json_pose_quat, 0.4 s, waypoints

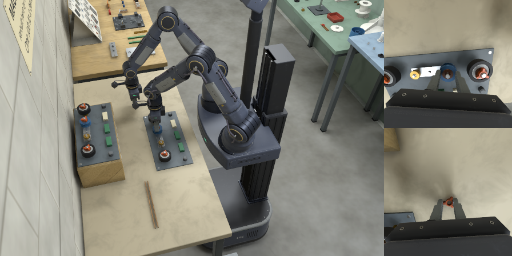R 463 -283 13, 0 0 -100, 3 -100 0, 25. L 390 -53 57, 0 0 -100, -18 -98 0, 35. Camera 551 1184 1304, -18 -68 -71, -97 26 0
{"right": {"position": [0.463, -0.283, 0.013], "rotation": [0.001, -1.000, -0.015, 0.001], "gripper": 0.025}, "left": {"position": [0.390, -0.053, 0.057], "rotation": [0.000, -0.996, 0.088, 0.000], "gripper": 0.035}}

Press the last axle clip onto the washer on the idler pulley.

{"right": {"position": [0.462, -0.281, 0.029], "rotation": [0.002, -1.000, -0.023, 0.002], "gripper": 0.000}, "left": {"position": [0.391, -0.050, 0.073], "rotation": [-0.001, -0.996, 0.088, 0.001]}}
